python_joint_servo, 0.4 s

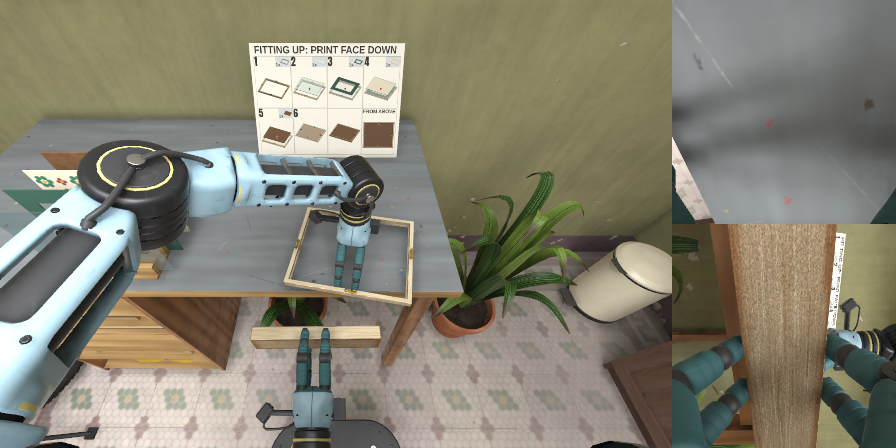R joints -10 9 -80 90 -99 -82 101, 291 37 868, 100 0 0, 0 0 100, 47, tips 18 -31 131, 19 32 131, -19 32 131, -19 -31 130. L joints 88 0 -113 68 -83 68 56, 485 -38 874, 0 0 -100, 98 -18 0, 112, tips 20 92 115, 19 -87 119, -19 -87 119, -19 92 115. Torso joints 737. Base. Head 0 51. Camera 128 0 1430, 62 0 -78, 0 -100 0
right.servo_j([-0.168, 0.164, -1.393, 1.572, -1.736, -1.423, 1.765])
right.gripper.move(0.047)
right.move_thumb(0.018, -0.031, 0.131)
right.move_index(0.019, 0.032, 0.131)
right.move_middle(-0.019, 0.032, 0.131)
right.move_ring(-0.019, -0.031, 0.130)
left.servo_j([1.538, 0.002, -1.970, 1.179, -1.446, 1.189, 0.975])
left.gripper.move(0.112)
left.move_thumb(0.020, 0.092, 0.115)
left.move_index(0.019, -0.087, 0.119)
left.move_middle(-0.019, -0.087, 0.119)
left.move_ring(-0.019, 0.092, 0.115)
torso.move(0.737)
base.move(0.000, 0.000, 0.000)
head.move(-0.002, 0.898)

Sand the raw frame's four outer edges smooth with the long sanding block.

right.servo_j([-0.077, 0.128, -1.309, 1.533, -1.659, -1.336, 1.753])
right.gripper.move(0.032)
right.move_thumb(0.018, -0.009, 0.125)
right.move_index(0.020, -0.003, 0.118)
right.move_middle(-0.018, -0.003, 0.119)
right.move_ring(-0.018, 0.003, 0.118)
left.servo_j([1.499, -0.009, -1.985, 1.141, -1.443, 1.173, 1.139])
left.move_thumb(0.020, 0.114, 0.083)
left.move_index(0.019, -0.118, 0.071)
left.move_middle(-0.019, -0.118, 0.072)
left.move_ring(-0.019, 0.117, 0.074)
head.move(-0.004, 0.896)
